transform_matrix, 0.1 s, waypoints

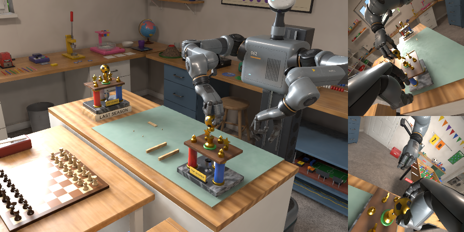R 627 102 285, 0 3 -100, 25 97 3, 45, tips 17 14 124, 26 76 125, 6 76 125, -14 43 56. L 581 312 272, 0 0 -100, -25 97 0, 22, tips 17 -28 123, 25 -66 125, 6 -66 124, -13 -40 67. Base. Camera 1521 832 799, -63 -67 -40, -73 68 2
right matrix: -0.968 0.250 0.003 0.627 0.250 0.968 0.029 0.102 0.004 0.029 -1.000 0.285; gripper: 0.045; thumb: 0.017 0.014 0.124; index: 0.026 0.076 0.125; middle: 0.006 0.076 0.125; ring: -0.014 0.043 0.056
left matrix: -0.968 -0.252 0.002 0.581 -0.252 0.968 0.000 0.312 -0.002 -0.001 -1.000 0.272; gripper: 0.022; thumb: 0.017 -0.028 0.123; index: 0.025 -0.066 0.125; middle: 0.006 -0.066 0.124; ring: -0.013 -0.040 0.067
base: 0.000 0.000 0.000

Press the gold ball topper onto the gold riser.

right matrix: -0.964 0.267 0.003 0.627 0.267 0.963 0.027 0.102 0.005 0.027 -1.000 0.275; gripper: 0.031; thumb: 0.021 0.048 0.115; index: 0.025 0.058 0.121; middle: 0.006 0.059 0.119; ring: -0.013 0.042 0.056
left matrix: -0.965 -0.260 0.002 0.581 -0.260 0.965 -0.001 0.312 -0.002 -0.001 -1.000 0.271; middle: 0.006 -0.065 0.124
base: 0.000 0.000 0.001
